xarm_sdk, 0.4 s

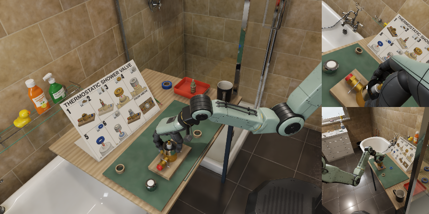R 642 293 917, 0 0 -100, 100 0 0, 49, tips 19 20 149, 31 87 150, 9 88 150, -14 52 67. Camera 342 872 1691, 36 -67 -65, -91 -41 -9
arm.set_servo_cartesian([642.1, 292.7, 917.1, -179.8, 0.0, 89.9])
arm.set_gripper_position(361)
arm.move_thumb(19.1, 19.7, 148.7)
arm.move_index(31.1, 87.0, 150.0)
arm.move_middle(8.6, 88.4, 149.6)
arm.move_ring(-13.5, 52.1, 67.3)

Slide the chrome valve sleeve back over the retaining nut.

arm.set_servo_cartesian([642.0, 292.8, 918.9, -179.8, 0.0, 89.9])
arm.set_gripper_position(415)
arm.move_thumb(18.9, 14.8, 148.8)
arm.move_index(31.3, 91.8, 150.2)
arm.move_middle(8.4, 93.2, 150.0)
arm.move_ring(-13.5, 52.2, 67.3)
